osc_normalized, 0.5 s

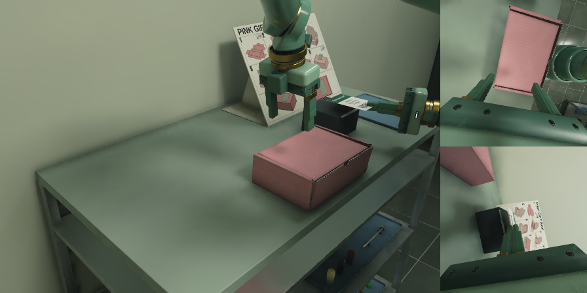R 454 -210 925, 93 37 -2, 2 0 100, 0. L 474 120 979, 0 -21 -98, -100 0 0, 80. Base. Camera 42 743 1290, 64 -62 -45, -70 -72 1

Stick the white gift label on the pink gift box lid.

[-0.164, 0.235, 0.026, -0.001, 0.027, 0.000, 1.00, 0.000, 0.000, 0.000, 0.000, 0.000, 0.000, -0.45, 0.000, 0.000, 0.000]
